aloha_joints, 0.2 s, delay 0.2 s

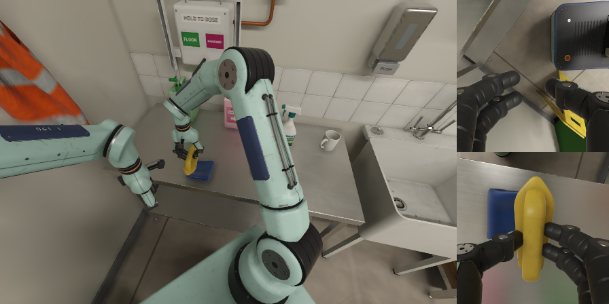R joints -10 40 -6 97 -37 55 -45, 619 -194 131, 1 0 -100, 63 77 0, 21, tips 0 -22 176, 15 21 178, -15 22 177. L joints -21 27 15 118 -46 61 40, 439 20 222, 0 0 -100, -100 0 0, 31, tips 0 27 176, 15 -26 178, -15 -26 178. Torso joints 533. Camera 36 -42 816, 55 -35 -76, -54 -84 0
[-0.367, 0.471, 0.258, 2.053, -0.802, 1.065, 0.703, 0.20, 0.000, 0.027, 0.176, 0.015, -0.026, 0.178, -0.015, -0.026, 0.178, -0.174, 0.699, -0.113, 1.685, -0.638, 0.958, -0.784, 0.14, 0.000, -0.022, 0.176, 0.015, 0.021, 0.178, -0.015, 0.022, 0.177, 0.533]

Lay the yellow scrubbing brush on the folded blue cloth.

[-0.367, 0.471, 0.257, 2.054, -0.803, 1.064, 0.705, 0.20, 0.000, 0.028, 0.176, 0.015, -0.026, 0.178, -0.015, -0.026, 0.178, -0.145, 0.645, -0.136, 1.748, -0.622, 0.935, -0.749, 0.04, 0.000, -0.013, 0.172, 0.015, 0.014, 0.175, -0.015, 0.015, 0.175, 0.533]
